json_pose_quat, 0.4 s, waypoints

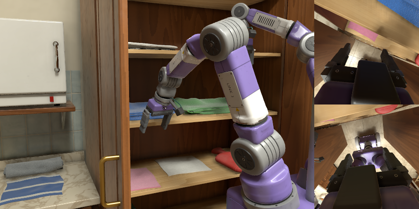R 362 -27 1303, 0 0 -100, 0 -100 0, 94. L 422 333 1074, 44 11 -89, 24 -97 0, 94. Camera -538 715 1299, 92 -38 -13, -38 -92 0
{"right": {"position": [0.362, -0.027, 1.303], "rotation": [0.000, -1.000, 0.000, 0.000], "gripper": 0.094}, "left": {"position": [0.422, 0.333, 1.074], "rotation": [0.030, -0.965, -0.116, -0.232], "gripper": 0.094}}

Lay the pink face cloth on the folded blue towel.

{"left": {"position": [0.462, 0.386, 0.937], "rotation": [0.023, -0.951, -0.072, -0.299]}}
